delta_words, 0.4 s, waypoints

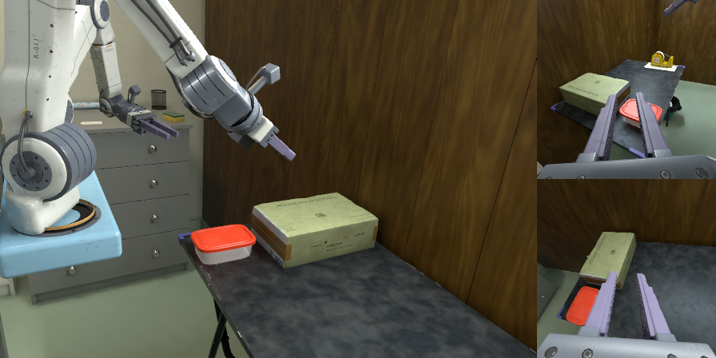R 43 228 765, 50 56 66, 64 27 -72, 27. L -263 327 1174, 84 20 -51, -51 -2 -86, 27. Camera 616, 2 35 93, 100 -7 0

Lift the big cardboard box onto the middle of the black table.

R right 60 down 73 away 54 tipnear 1 ccw 2 tipleft 3 close 27 L right 106 down 45 away 30 tipnear 4 ccw 7 tipleft 11 close 27
